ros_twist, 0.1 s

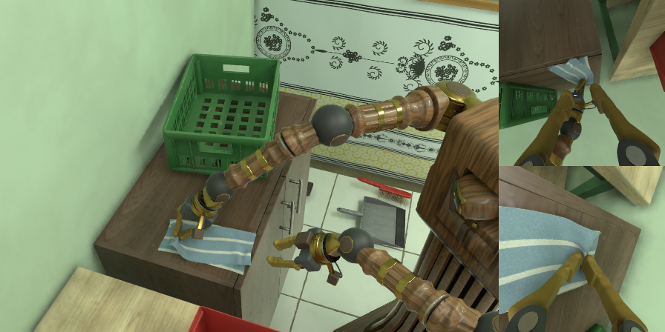R 717 -384 27, 51 -21 -83, 58 -63 51, 2. L 548 -161 119, 51 -60 -61, 73 68 -7, 28. Camera 860 368 1048, -29 -63 -72, -90 43 -1

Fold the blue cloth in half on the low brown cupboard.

right_twist: {linear: {x: 0.000, y: 0.000, z: 0.000}, angular: {x: 0.00, y: 0.00, z: 0.00}}
right_gripper: {position: 0.000}
left_twist: {linear: {x: 0.000, y: 0.000, z: 0.000}, angular: {x: 0.00, y: 0.00, z: 0.00}}
left_gripper: {position: 0.028}
